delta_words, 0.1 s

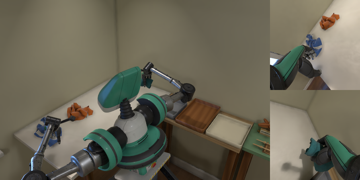R 71 926 1637, 0 100 1, -6 -1 100, 20, tips 15 27 125, 21 63 125, 4 62 126, -13 57 122, -28 58 110. L -447 938 1031, 0 100 0, 47 0 -88, 54, tips 15 -12 124, 21 -81 125, 4 -82 125, -13 -82 122, -28 -84 109. Base. Camera 1072, 0 51 86, 100 0 0

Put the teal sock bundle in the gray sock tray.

R right 40 down 3 near 17 cw 8 close 3t500502500i500499500m500499500r500499500l500501500 L right 0 close 1t500500500i500500499m500500500r500500499l501500500 B500500500
